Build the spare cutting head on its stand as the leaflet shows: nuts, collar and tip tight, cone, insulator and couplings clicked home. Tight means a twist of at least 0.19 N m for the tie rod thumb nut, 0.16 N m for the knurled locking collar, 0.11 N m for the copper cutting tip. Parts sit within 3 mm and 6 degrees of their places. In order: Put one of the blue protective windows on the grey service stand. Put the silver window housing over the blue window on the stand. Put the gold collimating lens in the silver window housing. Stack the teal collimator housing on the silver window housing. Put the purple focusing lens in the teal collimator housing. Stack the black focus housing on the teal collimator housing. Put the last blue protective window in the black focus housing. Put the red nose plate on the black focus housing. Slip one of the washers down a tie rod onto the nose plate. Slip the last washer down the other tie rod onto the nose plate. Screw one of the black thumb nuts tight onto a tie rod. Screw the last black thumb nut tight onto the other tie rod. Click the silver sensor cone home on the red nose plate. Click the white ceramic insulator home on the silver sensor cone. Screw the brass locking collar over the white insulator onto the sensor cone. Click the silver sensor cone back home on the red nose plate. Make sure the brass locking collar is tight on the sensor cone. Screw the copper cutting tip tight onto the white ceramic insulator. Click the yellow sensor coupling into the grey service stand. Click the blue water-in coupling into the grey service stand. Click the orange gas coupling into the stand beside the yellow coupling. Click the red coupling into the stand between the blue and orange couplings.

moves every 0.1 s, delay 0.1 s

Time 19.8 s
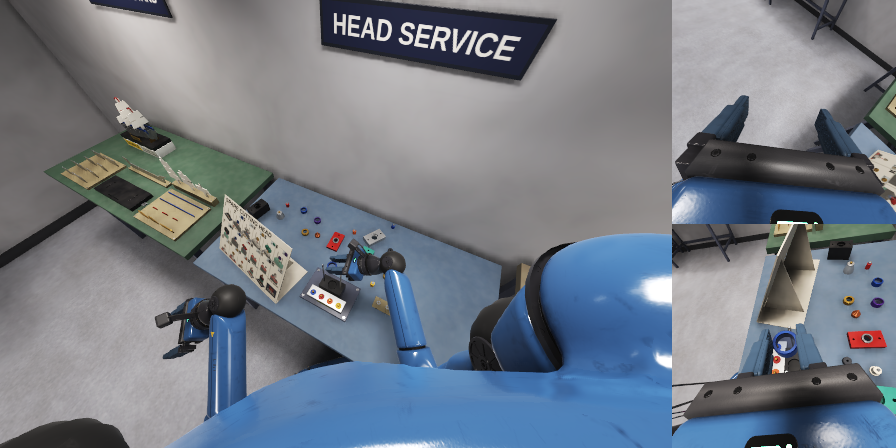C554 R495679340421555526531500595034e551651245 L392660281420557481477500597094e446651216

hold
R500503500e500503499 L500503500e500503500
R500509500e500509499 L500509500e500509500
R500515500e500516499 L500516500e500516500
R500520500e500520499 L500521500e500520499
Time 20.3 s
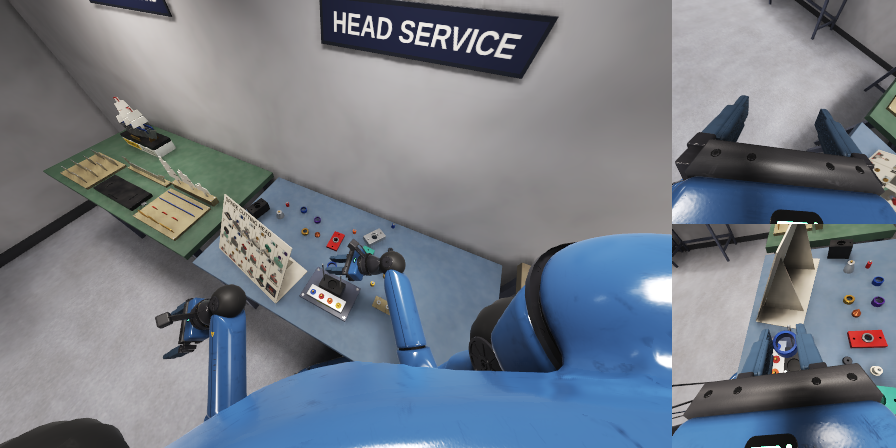C554 R495679340421555526531500595034e551652245 L392661281420557481477499597094e446652216

R500525500e500521499 L500525500e500520498
R500525500e500520499 L500524500e500520499
R500521500e500520499 L500521500e500520500
R500519500e500520499 L500519500e500520500
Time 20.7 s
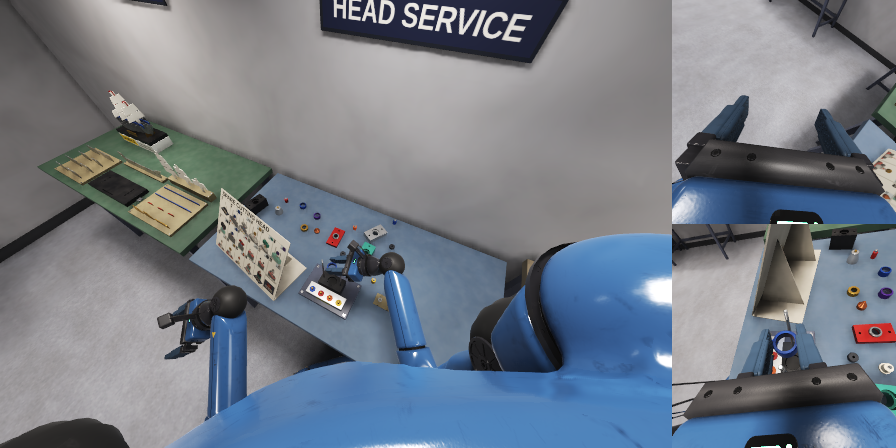C554 R495681340421555526531500595034e551652245 L392662281420557481477500597094e446652215

R500519499e500520499 L500519499e500520500
R500519499e500520499 L500519499e500520500
R500519500e500520500 L500520500e500520500
R500519500e500520500 L500519500e500520501
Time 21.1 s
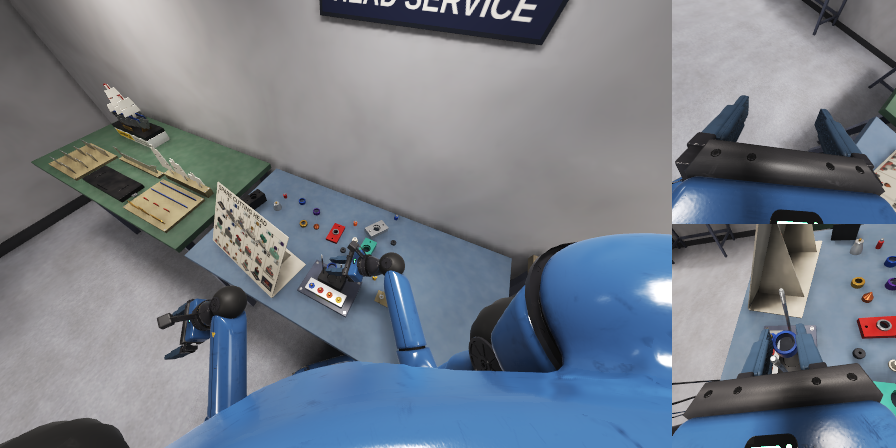C554 R495681339421555526531500595034e551652245 L392662281420557481477500597094e446652215

R500519500e500520500 L500519500e500520500
R500519500e500520500 L500519500e500520500
R500519500e500520500 L500519500e500520500
R500518500e500520500 L500519500e500520501
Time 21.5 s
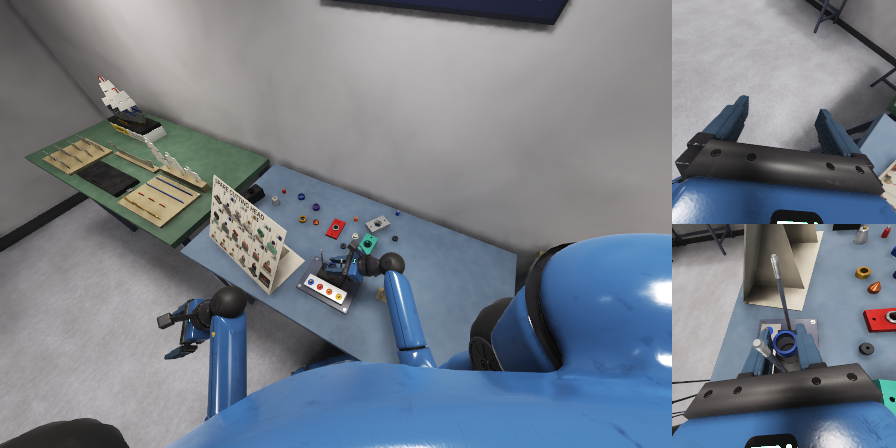C554 R495680339421555526531500595034e551652245 L392662281420557481477500597094e446652215

R500515500e500520500 L500515500e500520501
R500510500e500516500 L500510500e500516502
hold
hold
